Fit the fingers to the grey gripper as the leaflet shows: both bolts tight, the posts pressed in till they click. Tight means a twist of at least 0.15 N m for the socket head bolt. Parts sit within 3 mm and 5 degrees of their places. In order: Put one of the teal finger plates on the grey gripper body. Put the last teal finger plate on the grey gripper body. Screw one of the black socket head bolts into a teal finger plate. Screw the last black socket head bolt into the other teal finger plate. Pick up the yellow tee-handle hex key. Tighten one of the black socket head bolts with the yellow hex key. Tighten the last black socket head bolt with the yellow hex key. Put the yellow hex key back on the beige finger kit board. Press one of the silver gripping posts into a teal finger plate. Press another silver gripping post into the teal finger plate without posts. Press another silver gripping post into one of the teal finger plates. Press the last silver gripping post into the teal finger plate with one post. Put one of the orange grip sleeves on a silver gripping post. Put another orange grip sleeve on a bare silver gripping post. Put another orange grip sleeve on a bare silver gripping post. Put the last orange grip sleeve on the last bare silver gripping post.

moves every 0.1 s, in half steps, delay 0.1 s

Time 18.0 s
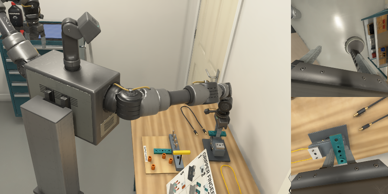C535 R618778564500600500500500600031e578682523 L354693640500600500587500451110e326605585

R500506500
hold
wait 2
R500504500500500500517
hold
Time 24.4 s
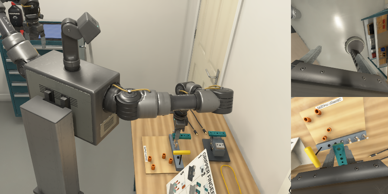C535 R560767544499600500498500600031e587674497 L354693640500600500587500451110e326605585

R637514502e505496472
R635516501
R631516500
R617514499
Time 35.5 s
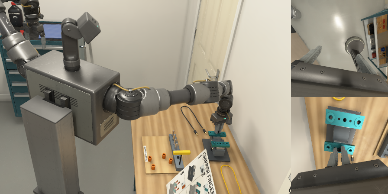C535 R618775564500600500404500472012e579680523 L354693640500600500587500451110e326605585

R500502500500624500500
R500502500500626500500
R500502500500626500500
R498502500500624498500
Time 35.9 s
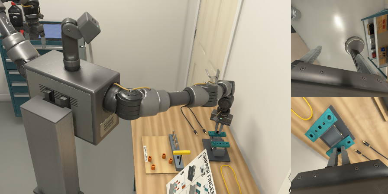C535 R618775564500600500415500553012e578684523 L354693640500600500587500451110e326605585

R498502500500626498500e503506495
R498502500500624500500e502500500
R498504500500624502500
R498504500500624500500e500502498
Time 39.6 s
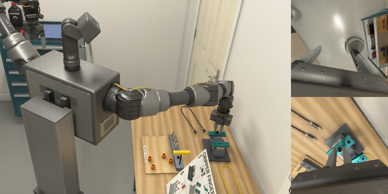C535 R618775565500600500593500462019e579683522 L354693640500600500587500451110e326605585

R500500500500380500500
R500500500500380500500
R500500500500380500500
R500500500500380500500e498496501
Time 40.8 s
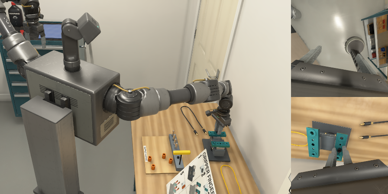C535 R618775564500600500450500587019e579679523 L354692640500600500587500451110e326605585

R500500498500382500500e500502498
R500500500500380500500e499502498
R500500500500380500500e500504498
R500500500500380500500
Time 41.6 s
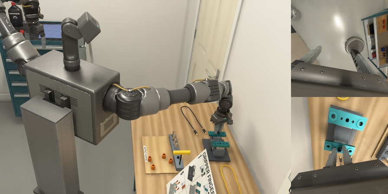C535 R618775565500600500415500447019e579679523 L354693640500600500587500451110e326605585

R500500500500466500500
R500500500500490500500
hold
hold
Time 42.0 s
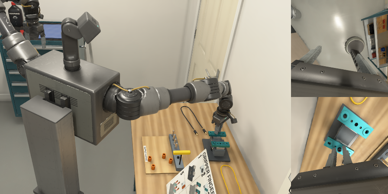C535 R618775565500600500429500429019e579677523 L354693640500600500587500451110e326605585

R499500498500500500481
hold
hold
hold
R500500500500506500500
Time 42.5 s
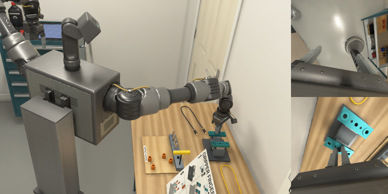C535 R618775565500600500429500429012e579677523 L354693640500600500587500451110e326605585

R500500500500530500500
R500500500500560500500
R500500500500592500500
R500500500500610500500
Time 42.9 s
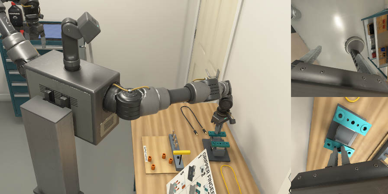C535 R618775565500600500417500444012e579678523 L354693640500600500587500451110e326605585

R498500500500618500500
R498500500500620500500
R498500500500620500500
R498500500500620500500
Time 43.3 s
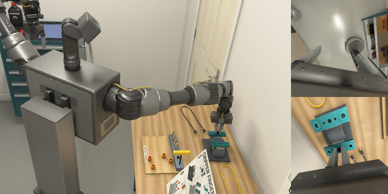C535 R618775565500600500402500518012e579682523 L355693640500600500587500451110e326605585

R498500500500620500500
R498500500500620500500
R498500500500622500500e499504498
R496500499500620500500
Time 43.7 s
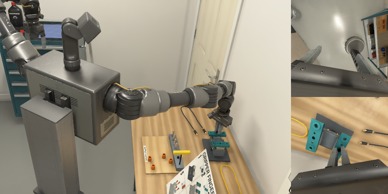C535 R618775565500600500447500585012e578686523 L354693640500600500587500451110e326605585

R496500499500620500500e502502499
R496500501500620500500e500500500
R496500501500620500500
R496500501500622500500e500500502
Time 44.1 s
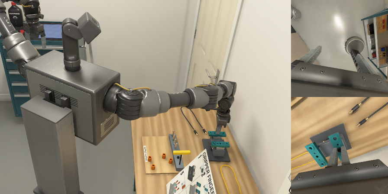C535 R618775564500600500526500597012e578686523 L355692640500600500587500451110e326605585

R498500501500620500500
R498500501500620500500e498498500
R498500501502622500500e503498497
R498500501502620500500
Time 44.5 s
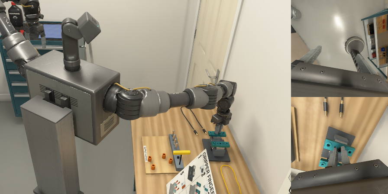C535 R618775564500600500589500546012e578687523 L354693640500600500587500451110e326605585

R498500501500622500500e498500500
R498500501500620500500
R498500501500620500500e500496498
R498500501500622500500
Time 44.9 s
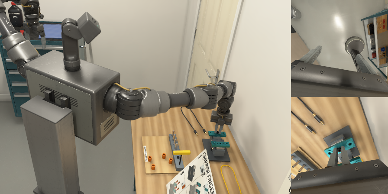C535 R618775564500600500594500467012e578687523 L354693640500600500587500451110e326605585

R500500502500620500500e498498501
R500500502502618500500
R500500502500606500500e498498500
R500500502500584500500
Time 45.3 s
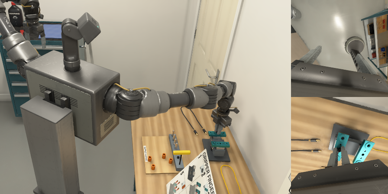C535 R618775564500600500540500408012e578687523 L354693640500600500587500451110e326605585

R500500502500550500500
R500500502500522500500
hold
hold
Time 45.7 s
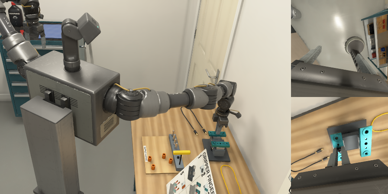C535 R618775564500600500501500400012e578687523 L354693640500600500587500451110e326605585

R500500500500500500514
R500500500500500500507
hold
hold
R500500500500494500500
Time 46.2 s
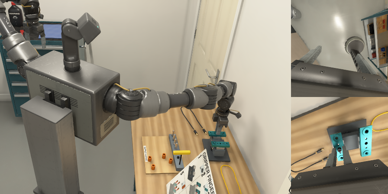C535 R618775565500600500500500400019e578687523 L354693640500600500587500451110e326605585

R500500500500470500500
R500500500502438500500
R500500498500408500500
R500500498500390500500
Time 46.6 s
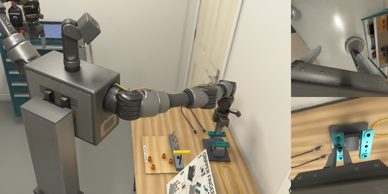C535 R618775565500600500520500402019e578687523 L354693640500600500587500451110e326605585

R500498500500382500500
R500498500500380500500
R500500500500380500500e500476498
R500500500500380500500
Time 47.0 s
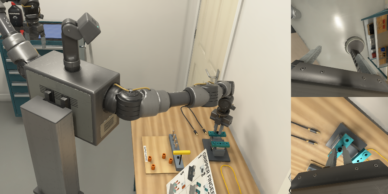C535 R618775565500600500583500445019e579684523 L354693640500600500587500451110e326605585

R500500498500380500500
R500500500500380500500
R500498500500380500500e500494498
R500498500500378500500
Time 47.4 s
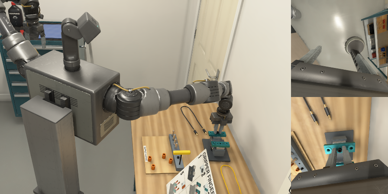C535 R618775564500600500597500523019e579680523 L354693640500600500587500451110e326605585

R500500498500378500500e501502496
R500500500500378500500e502504500
R500500500500380500500
R500500500500378500500e500496500
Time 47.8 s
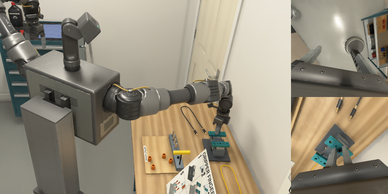C535 R618775564500600500549500587019e579680523 L354693640500600500587500451110e326605585

R500500500500378500500e502500500
R500500500500380500500e502504500
R500500500500378500500e502504500
R500500500500378500500
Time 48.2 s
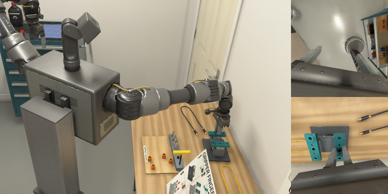C535 R618775564500600500468500595019e579679523 L354693640500600500587500451110e326605585

R500500500500380500500e502502500
R498500500500378502500
R500498500500380502500e498504501
R500498500500378500500
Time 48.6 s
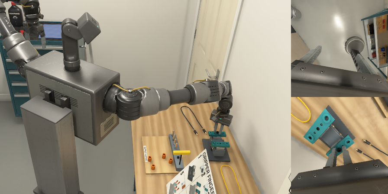C535 R618775564500600500409500541019e579679523 L354693640500600500587500451110e326605585

R500500500500378500500e499502498
R500500500500380500500
R500502500500396500500e500506502
R500498500500416500500
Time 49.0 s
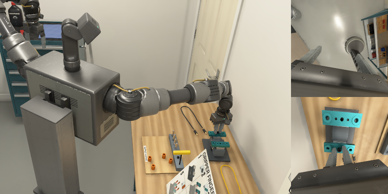C535 R618775564500600500408500460019e579679523 L354692640500600500587500451110e326605585

R500500498500450500500
hold
R500500500500496500500
hold
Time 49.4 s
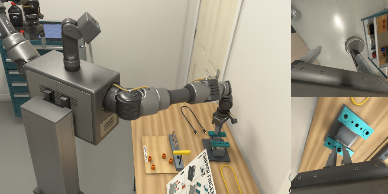C535 R618775564500600500431500427019e579679523 L354693640500600500587500451110e326605585

hold
R500498500500500500481
hold
R500500500
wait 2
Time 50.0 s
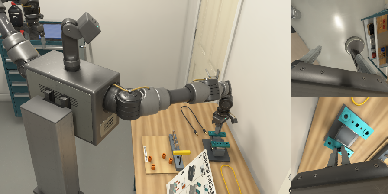C535 R618775565500600500431500427012e579678523 L354693640500600500587500451110e326605585

hold
R500500500500516500500
R500500500500546500500
R500502500500578500500
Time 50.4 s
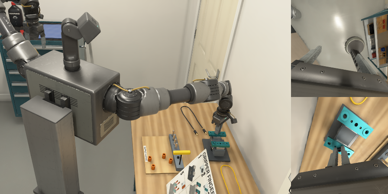C535 R618775565500600500426500432011e579679523 L354693640500600500587500451110e326605585

R500502500500602500500
R500502500500616500500
R500502500500620500500
R498502500500620500500
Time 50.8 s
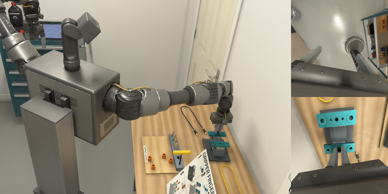C535 R618775565500600500400500496011e579682523 L354693640500600500587500451110e326605585

R498502500500622500500
R498502500500622500500
R498502500500624500500
R498502500500620500500e499502496
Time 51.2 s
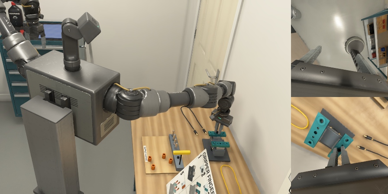C535 R618775565500600500430500571011e578686523 L354693640500600500587500451110e326605585

R498502500500622500500
R498502500500620500500e501500496
R498502500500622500500
R498502500500622500500e502498499
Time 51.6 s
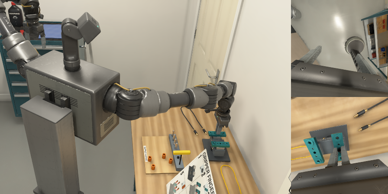C535 R618775564500600500505500600011e578687523 L354693640500600500587500451110e326605585

R498502500500624500500
R498502500500622500500e502498500
R498502501500622500500
R498502501500620500500e500496500
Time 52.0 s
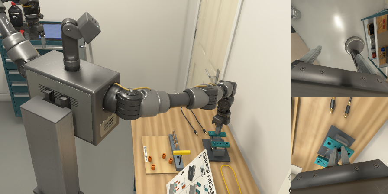C535 R618775564500600500578500563011e578687523 L354693640500600500587500451110e326605585

R498502501500620500500
R498502501502620500500e502498499
R498502501502622500500e503500497
R498502501502622500500e502498499
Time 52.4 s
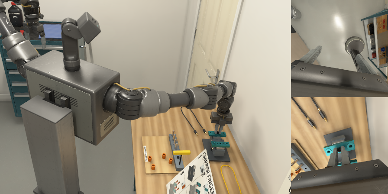C535 R618775564500600500599500485011e578687523 L354692640500600500587500451110e326605585

R498502501500622502500e497502503
R500502502500620502500
R500502502500622500500e500502502
R500502502500612500500
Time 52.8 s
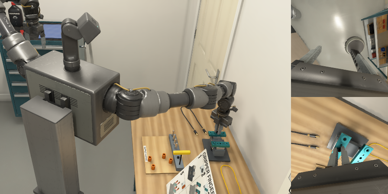C535 R618775564500600500555500417011e578687523 L354693640500600500587500451110e326605585

R500502500500598500500
R500502500500570500500
R500502500500534500500
R500502500500510500500
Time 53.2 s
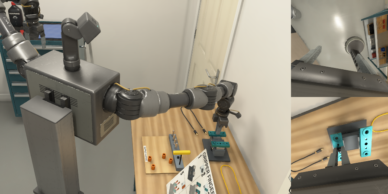C535 R618775564500600500499500400011e577688524 L354693640500600500587500451110e326605585

hold
hold
R500502500500498500514
R500502500500498500508
hold
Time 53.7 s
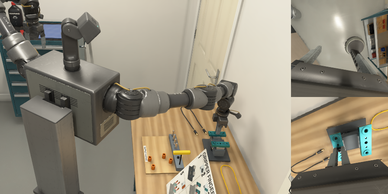C535 R618775564500600500497500400011e577688524 L354693640500600500587500451110e326605585

hold
R500498500502494500500
R500498500502470500500
R500498500500440500500
